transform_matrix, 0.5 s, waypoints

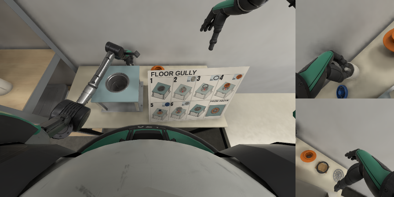R 474 -238 324, 0 0 -100, 100 0 0, 96, tips 15 -12 123, 21 106 124, 4 106 125, -13 107 122, -28 104 102. L 587 123 61, 0 0 -100, -98 18 0, 11, tips 15 -34 124, 24 -60 125, 6 -60 125, -10 -40 66, -21 -39 60. Base. Head 0 62. Camera 82 0 572, 43 0 -90, 0 -100 0
right matrix: 0.000 1.000 -0.001 0.474 1.000 0.000 0.000 -0.238 0.000 -0.001 -1.000 0.324; gripper: 0.096; thumb: 0.015 -0.012 0.123; index: 0.021 0.106 0.124; middle: 0.004 0.106 0.125; ring: -0.013 0.107 0.122; little: -0.028 0.104 0.102
left matrix: -0.178 -0.984 0.000 0.587 -0.984 0.178 0.001 0.123 -0.001 0.000 -1.000 0.061; gripper: 0.011; thumb: 0.015 -0.034 0.124; index: 0.024 -0.060 0.125; middle: 0.006 -0.060 0.125; ring: -0.010 -0.040 0.066; little: -0.021 -0.039 0.060
base: 0.000 0.000 0.000
head: 0.000 1.080

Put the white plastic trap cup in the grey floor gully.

left gripper: 0.000; thumb: 0.015 -0.038 0.124; index: 0.023 -0.055 0.125; middle: 0.006 -0.055 0.124; ring: -0.010 -0.040 0.067
head: 0.001 1.079
